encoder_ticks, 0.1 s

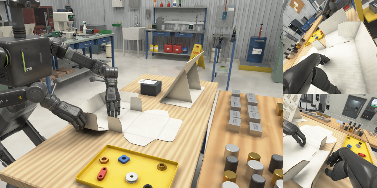R joints 56 57 -54 101 68 -53 37, 536 -222 62, 0 37 -93, 99 14 5, 12, tips 15 33 124, 21 59 125, 4 60 125, -13 61 122, -28 63 109. L joints 64 22 -61 80 67 -62 -11, 557 12 15, 3 -2 -100, -52 86 -3, 96, tips 15 11 123, 21 -105 125, 4 -103 125, -13 -104 122, -28 -103 103. Torso joints 283. Base. Camera 1115 -910 538, -36 86 -36, 92 38 1
2688,2694,1436,3202,2823,1443,2470,12,15,33,124,21,59,125,4,60,125,-13,61,122,-28,63,109,2775,2293,1352,2957,2809,1338,1917,96,15,11,123,21,-105,125,4,-103,125,-13,-104,122,-28,-103,103,283,0,0,2048

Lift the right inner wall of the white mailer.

2723,2660,1437,3224,2799,1392,2521,12,15,33,125,21,61,125,4,60,125,-13,61,122,-27,63,109,2773,2286,1343,2940,2812,1329,1911,96,15,10,124,21,-105,125,5,-106,126,-13,-105,122,-28,-103,103,283,0,0,2048
